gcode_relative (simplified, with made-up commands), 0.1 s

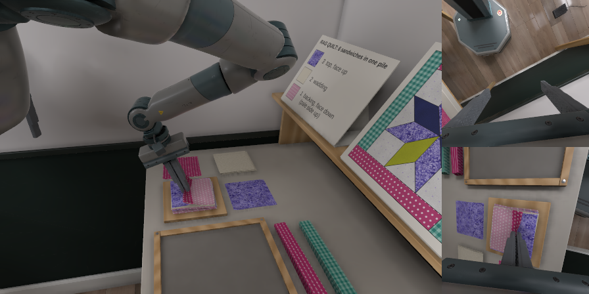R 445 -230 49, 10 -32 -94, -27 90 -34, 2. L 443 277 193, 0 0 -100, 0 100 0, 128. Base. Camera -222 -438 598, 85 13 -51, 15 -99 1

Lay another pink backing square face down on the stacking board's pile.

T1 G91 G1 X0.6 Y-1.3 Z0.6 A0.0 B0.0 C0.0 S16.2
